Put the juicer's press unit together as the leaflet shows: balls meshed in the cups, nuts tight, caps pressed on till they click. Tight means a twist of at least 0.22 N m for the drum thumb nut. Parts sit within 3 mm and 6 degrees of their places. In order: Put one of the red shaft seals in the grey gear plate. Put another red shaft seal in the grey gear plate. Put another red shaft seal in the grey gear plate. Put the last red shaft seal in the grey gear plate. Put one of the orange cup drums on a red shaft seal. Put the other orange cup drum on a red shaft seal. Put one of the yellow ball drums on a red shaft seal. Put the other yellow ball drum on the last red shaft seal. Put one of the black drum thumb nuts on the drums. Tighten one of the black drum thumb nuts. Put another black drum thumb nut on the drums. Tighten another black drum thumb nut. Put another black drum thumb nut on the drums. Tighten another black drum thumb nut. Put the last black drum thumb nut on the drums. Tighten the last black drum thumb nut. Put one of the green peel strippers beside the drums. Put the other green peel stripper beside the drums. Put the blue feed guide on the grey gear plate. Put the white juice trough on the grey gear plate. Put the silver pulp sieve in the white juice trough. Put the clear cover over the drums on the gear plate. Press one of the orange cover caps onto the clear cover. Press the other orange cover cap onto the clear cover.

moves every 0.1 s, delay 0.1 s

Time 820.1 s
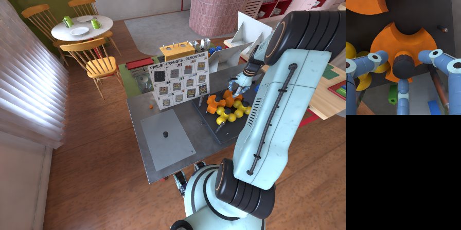C558 R604640380500600500546500589048t500468646i528516647m472516647e569532315

Rt500506498i491495497m509495497
Rt500510495i485491493m514492493
Rt500509496i486492494m513493494
Rt500511495i484491492m515491492
Rt500512495i483490492m517491492
Ri482489491m517491491
Rt500513495
Rt500513494i482489490m518491490
R500499500500501500500i481488490m519490490
R500499500500503500500t500514494
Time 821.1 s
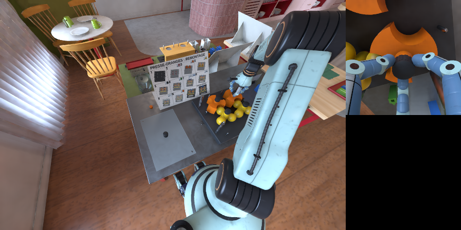C558 R604641380500600500546500589028t500478646i519512646m481510646e569532315

R500499500500504500500i480488489
R500499500500504500500t500515493m520490489
R500499500500504500500i479488488m520489489
R500499500500505500500
R500499500500505500500t500516493i478488488
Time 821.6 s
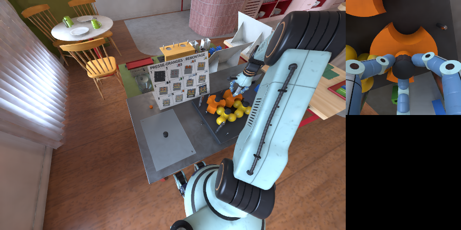C558 R604641380499600500552500585028t500478646i520511646m482511646e569532315

R500499500500504500500i477488487m520487488
R500499500500504500500t500516492i476488487
R500499500500505500500t500517492i475488486m521486487
R500499500500505500500i475489486m520486487
R499499500500504500500
